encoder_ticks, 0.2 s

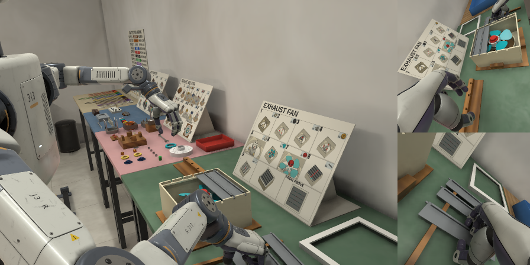R joints 50 41 -82 106 19 -62 69, 534 -127 804, 4 0 -100, 99 14 4, 17, tips 17 25 106, 17 69 107, 6 44 72, -10 40 64, -21 39 58. L joints 98 99 -104 114 105 -52 -32, 420 420 1000, 0 0 -100, -77 64 0, 42, tips 15 -19 124, 23 -76 125, 6 -75 125, -10 -40 66, -21 -39 59. Torso joints 731. Base. Camera 353 -762 1346, 14 95 -29, 98 -17 -8
2614,2517,1119,3249,2262,1343,2837,17,17,25,106,17,69,107,6,44,72,-10,40,64,-21,39,58,3165,3177,870,3347,3242,1451,1688,42,15,-19,124,23,-76,125,6,-75,125,-10,-40,66,-21,-39,59,731,0,0,2048

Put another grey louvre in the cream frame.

2614,2517,1119,3249,2262,1343,2837,2,17,28,105,17,65,107,6,44,69,-10,40,61,-20,40,55,3165,3176,870,3347,3242,1451,1688,42,15,-19,124,24,-76,125,6,-75,125,-10,-40,66,-21,-39,60,731,0,0,2048
